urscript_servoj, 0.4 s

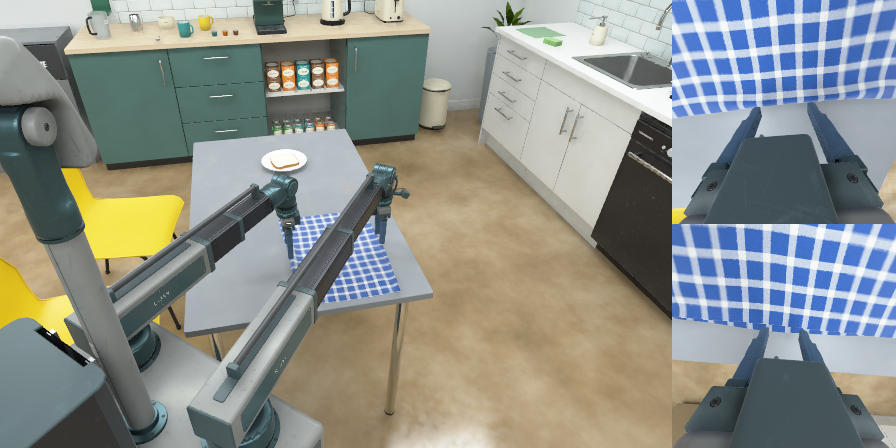R joints -10 216 228 0 -90 -126, 883 -30 778, 0 -1 -100, 70 71 0, 44. L joints 2 105 109 1 -90 -47, 665 189 778, 0 -1 -100, -71 -70 1, 68. Torso joints 528. Camera -264 -586 1763, 68 43 -59, 54 -84 0
servoj([-0.1674, 0.216, 0.228, -0.0053, -1.5697, -2.1940]) # right
rq_move(114) # right
servoj([0.0344, 0.105, 0.109, 0.0106, -1.5705, -0.8267]) # left
rq_move(37) # left
set_torso([0.528])

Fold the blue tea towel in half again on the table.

servoj([-0.1550, 0.220, 0.232, -0.0053, -1.5707, -2.2146]) # right
servoj([0.0690, 0.098, 0.102, 0.1082, -1.4893, -0.8651]) # left
